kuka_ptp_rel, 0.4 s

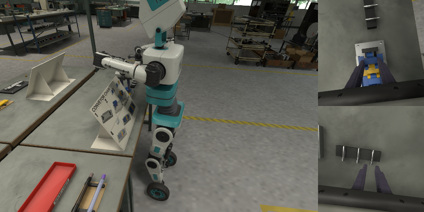R joints 92 83 -104 113 -94 79 -158, 372 -412 60, 0 0 -100, 16 -99 0, 26. L joints 97 -3 -110 91 94 -55 12, 385 -143 63, 5 -26 -96, -99 -17 0, 42. Torso joints 406. Base. Camera -179 1039 736, 19 -82 -55, -97 -25 5

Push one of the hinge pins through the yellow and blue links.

L: PTP_REL {A1 -0.14, A2 -0.25, A3 -0.05, A4 -0.14, A5 -0.14, A6 0.05, A7 0.16}
L: GRIP(29.6)
